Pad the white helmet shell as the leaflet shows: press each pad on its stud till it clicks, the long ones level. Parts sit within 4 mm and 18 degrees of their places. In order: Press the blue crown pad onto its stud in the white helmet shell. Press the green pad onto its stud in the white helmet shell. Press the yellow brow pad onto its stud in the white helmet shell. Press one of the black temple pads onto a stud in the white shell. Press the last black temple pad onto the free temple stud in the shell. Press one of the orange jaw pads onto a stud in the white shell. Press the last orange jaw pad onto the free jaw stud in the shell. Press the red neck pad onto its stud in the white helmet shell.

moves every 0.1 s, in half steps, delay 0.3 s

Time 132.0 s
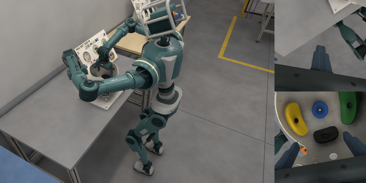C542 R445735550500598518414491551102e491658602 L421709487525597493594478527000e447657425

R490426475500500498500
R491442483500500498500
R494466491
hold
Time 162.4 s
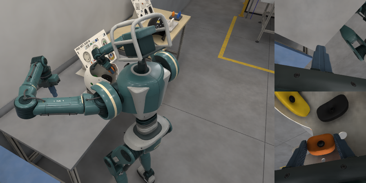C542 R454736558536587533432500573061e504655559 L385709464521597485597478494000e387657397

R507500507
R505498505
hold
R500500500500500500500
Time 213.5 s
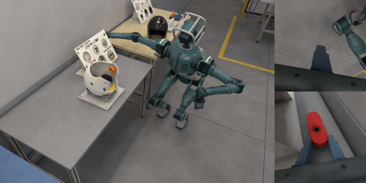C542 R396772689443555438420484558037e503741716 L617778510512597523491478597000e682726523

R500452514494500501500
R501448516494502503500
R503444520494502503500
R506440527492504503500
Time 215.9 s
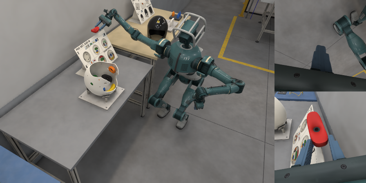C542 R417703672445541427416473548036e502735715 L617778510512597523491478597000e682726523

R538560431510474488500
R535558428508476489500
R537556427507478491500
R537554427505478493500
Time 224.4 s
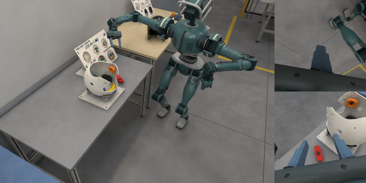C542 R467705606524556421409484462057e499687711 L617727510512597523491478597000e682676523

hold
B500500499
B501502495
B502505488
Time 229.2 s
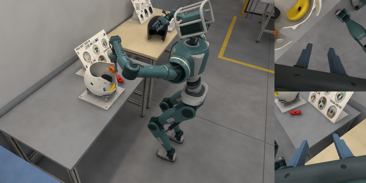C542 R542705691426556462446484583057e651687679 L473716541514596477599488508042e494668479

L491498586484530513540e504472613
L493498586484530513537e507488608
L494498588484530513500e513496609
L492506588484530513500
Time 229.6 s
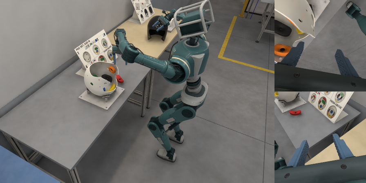C542 R542705691426556462446484583057e651687679 L472715560499593464599496487078e492656503

L489516585484530513500
L489538573483530511500
L489560560484532513500
L491576544484532513500e514538561
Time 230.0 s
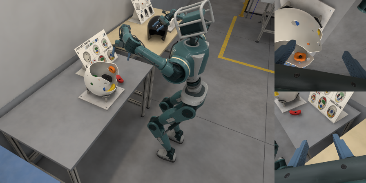C542 R542705691426556462446484583057e651687679 L470716579482587454594502466110e495655527

L491584532484530513500e512540551
L490588524484530513500e511542541
L491590520483532511500e506554536
L494588515483532511500
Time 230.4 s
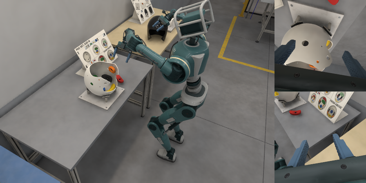C542 R542705691426556462446484583057e651687679 L468728591464579450584503445110e499662544

L496586513484530513500
L497584509484530513500
L497582507485528510500e504562515
L497576505487526508500e502566510
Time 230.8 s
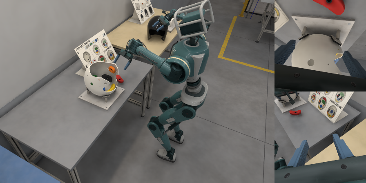C542 R542705691426556462446484583057e651687679 L467747595446569451569502427110e500673552

Re500502500 L494568503491520507500e500566502
L496558503495512505500e502556500
L498550502496506503500e506546501
L500530502e504532499
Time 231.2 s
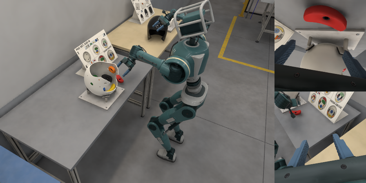C542 R542705691426556462446484583057e651687679 L466764597432559456553498415110e502686557

Le499514496
hold
L500500500500502500500
hold
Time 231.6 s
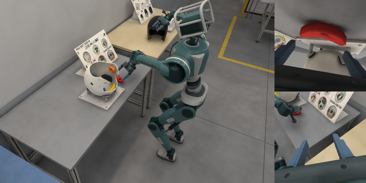C542 R542705691426556462446484583057e651687679 L466773597430557457550497413110e503696557

hold
L500510498
L500520498
L500528498e504528499
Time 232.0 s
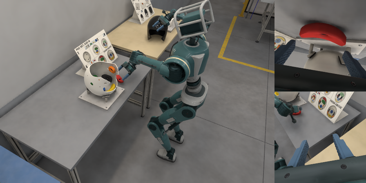C542 R542705691426556462446484583057e651687679 L466773597429557458549497413110e503697557

L500526498e501532492
L500516498e501520496
hold
hold
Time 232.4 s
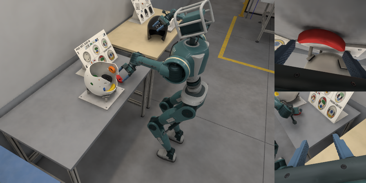C542 R542705691426556462446484583057e651687679 L466777597429557458549497413110e503700557

L500502500
L500502500500502500460
L500500500500502500460
L500498500500500500460
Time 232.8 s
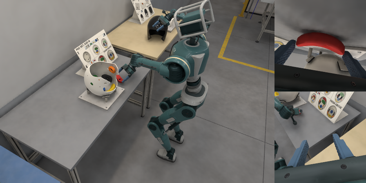C542 R542705691426556462446484583057e651687679 L466778597429557458549497413110e503702556

L500498500500498500490
L500500500500500500490
L500502500500500500490
hold
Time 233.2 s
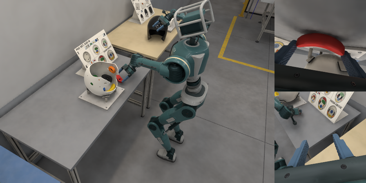C542 R542705691426556462446484583057e651687679 L466778597429557458549497413103e503702556

L500500500
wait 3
L498468500504498501500
L498440498510494500500
L500434498518488501500
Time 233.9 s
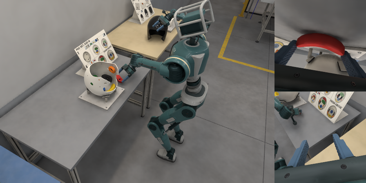C542 R542705691426556462446484583057e651687679 L466778597429557458549497413103e503702556

L502446500527482502500
L502450500531480501500
L500450498530480499500e479460471
L500450498531480501500
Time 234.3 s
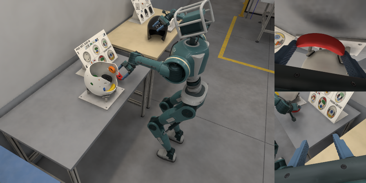C542 R542705691426556462446484583057e651687679 L466769597431560460553504415103e499696553

L498450498531480501500
L497450496531478501500
L495450497531478501500
L495450495531480501500
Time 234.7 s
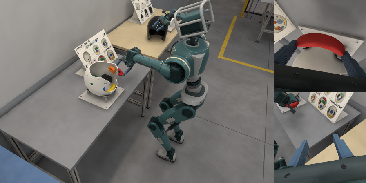C542 R542705691426556462446484583057e651687679 L466757597436568465564522426103e495688546

L497450492531480501500
L497450492531480501500
L496452490530480499500
L494450491531480501500
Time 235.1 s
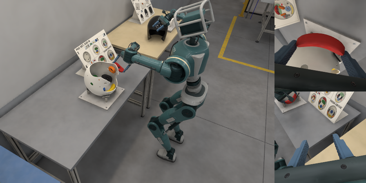C542 R542705691426556462446484583057e651687679 L465746596440575471574538444103e491682538

L492448489531480501500e493474457
L492450489531480501500
L492450489531480501500
L490454485531480501500
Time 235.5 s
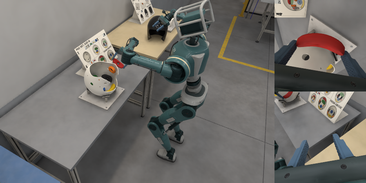C542 R542705691426556462446484583057e651687679 L464735594443580481580549466103e489678529

L487458480531480501500
L484458476531480501500
L484460474531480501500
L483462470531480501500
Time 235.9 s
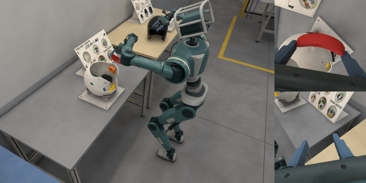C542 R542705691426556462446484583057e651687679 L462725591445583491583555490103e487674519

L481464469531480501500
L479466467531480501500
L477470467531480501500
L477472467531480501500
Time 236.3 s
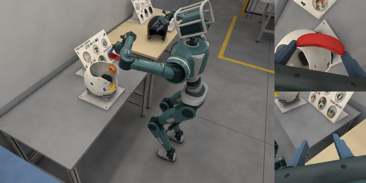C542 R542705691426556462446484583057e651687679 L458716585444583502582555515103e487673508

L477474467531480501500
L476478463531480501500e513504439
L476480461531480501500
L473482460531480501500
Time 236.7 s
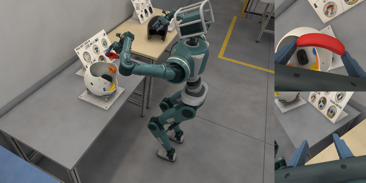C542 R542705691426556462446484583057e651687679 L453709577443581512578549539103e488675495

L471488458531480501500
L473492458531480501500
L473498458531480501500
L473500458531480501500
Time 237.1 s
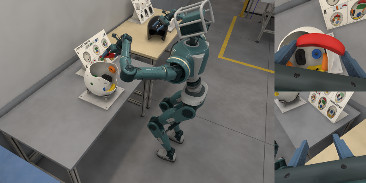C542 R542705691426556462446484583057e651687679 L448705568440577521570539560103e490677483

L473502456531482501500
L473506456531482501500
L475510459529482502500
L481516471522484500500
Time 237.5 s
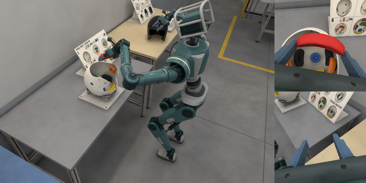C542 R542705691426556462446484583057e651687679 L442704559435571529560523577103e495681471

L487520484516490501500
L495514493
L497506496502498500500
hold
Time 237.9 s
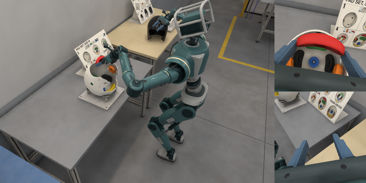C542 R542705691426556462446484583057e651687679 L437706550431564534549507587103e501685462

hold
L493524507500500502500
L484548515
L477570518e490514512
